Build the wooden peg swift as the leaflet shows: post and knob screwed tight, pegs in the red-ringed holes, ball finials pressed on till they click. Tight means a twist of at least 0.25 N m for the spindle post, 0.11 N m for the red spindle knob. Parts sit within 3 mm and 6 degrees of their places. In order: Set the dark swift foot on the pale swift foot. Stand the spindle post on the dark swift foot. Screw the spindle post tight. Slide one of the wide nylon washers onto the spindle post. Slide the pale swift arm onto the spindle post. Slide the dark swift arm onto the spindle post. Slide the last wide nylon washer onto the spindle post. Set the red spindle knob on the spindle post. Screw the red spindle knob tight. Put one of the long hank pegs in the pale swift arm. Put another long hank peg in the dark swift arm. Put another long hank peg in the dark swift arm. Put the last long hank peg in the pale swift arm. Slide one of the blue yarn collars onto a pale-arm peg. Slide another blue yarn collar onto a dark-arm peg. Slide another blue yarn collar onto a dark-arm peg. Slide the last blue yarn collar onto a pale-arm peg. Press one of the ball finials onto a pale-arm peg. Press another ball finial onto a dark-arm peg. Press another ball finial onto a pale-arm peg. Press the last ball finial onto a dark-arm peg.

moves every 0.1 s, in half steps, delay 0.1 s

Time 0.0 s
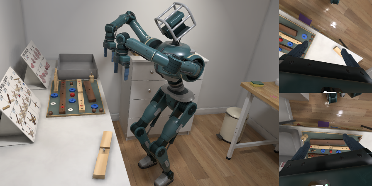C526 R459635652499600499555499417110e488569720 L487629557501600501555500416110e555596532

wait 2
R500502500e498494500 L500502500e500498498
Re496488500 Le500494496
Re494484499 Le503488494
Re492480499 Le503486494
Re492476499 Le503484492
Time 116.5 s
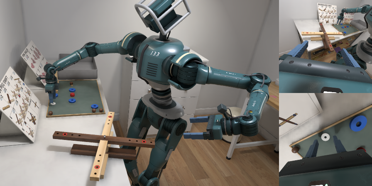C526 R378695580502600501495499600050e434613621 L563628435414536536538500592110e645592482

R500526500
R500512500
hold
R500500500
hold
R500500500500500500460
R500500500500500500460
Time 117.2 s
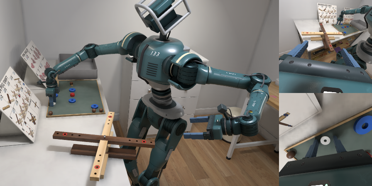C526 R378699580501600501495499600050e434614620 L563628435414536536538500592110e645592482

R500500500500500500460
R500500500500500500461
hold
hold
R500496500
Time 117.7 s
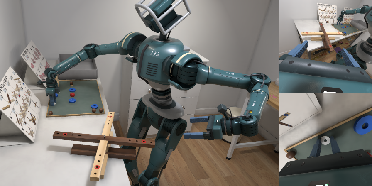C526 R378699580501600501495499600030e434614620 L563628435414536536538500592110e645592482

R502476496
R509454489
R530454469
R550466449
R564476431
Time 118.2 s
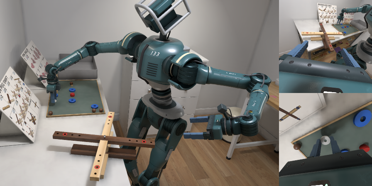C526 R384690573501600501495499600030e434610624 L563628435414536536538500592110e645592482

R571480424
R575482422
R577482424
R577482426
R577482424
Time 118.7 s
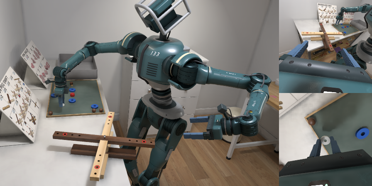C526 R404685553501600501495499600030e433611620 L563628435414536536538500592110e645592482

R577482422
R575482422e485504452
R575482424
R575482426
R575482426
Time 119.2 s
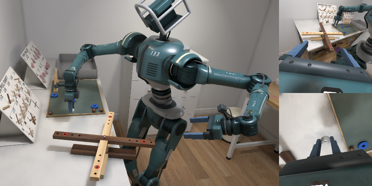C526 R423680534501600501495499600030e430613609 L563628435414536536538500592110e645592482

R577480424
R577480422
R577480422
R575480422
R575480422
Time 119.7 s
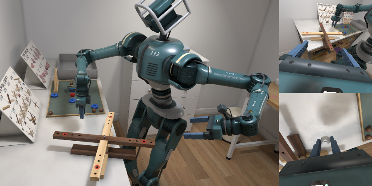C526 R446674511501600501495499600030e429617584 L563628435414536536538500592110e645592482

R575480424
R575478424
R575478424
R575480422e535490407
R575484422
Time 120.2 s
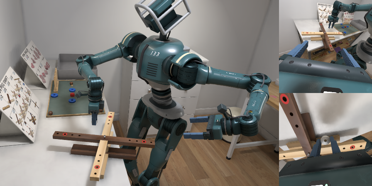C526 R465669492501600501495499600030e435617564 L563628435414536536538500592110e645592482

R575486424
R570488432
R561494441
R539512460
R518524480
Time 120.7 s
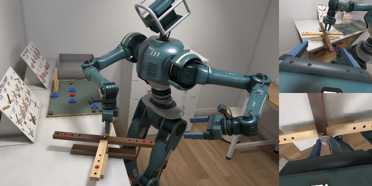C526 R483667472501600501495499600030e449615540 L563628435414536536538500592110e646592482

R505520494
hold
hold
R500500500
R496500500
R480498500
